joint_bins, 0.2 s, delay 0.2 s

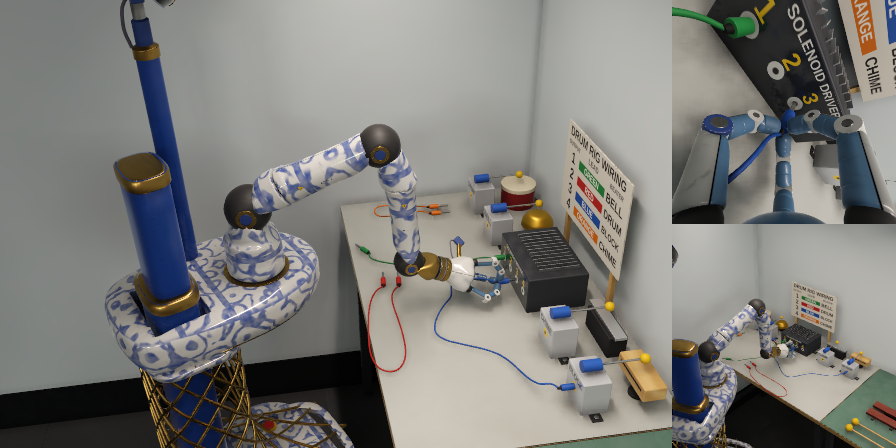R joints 31 59 1 116 -5 -63 60, 592 -282 42, 84 -39 -38, -19 -87 46, 9, tips 0 -13 132, 11 6 133, -11 6 132. Torso joints 537. Base. Camera -485 -1413 1188, 41 75 -53, 86 -51 -6

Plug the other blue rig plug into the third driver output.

128 128 128 129 128 128 128 0 128 128 128 128 128 128 128 128 128 128 128 128 128
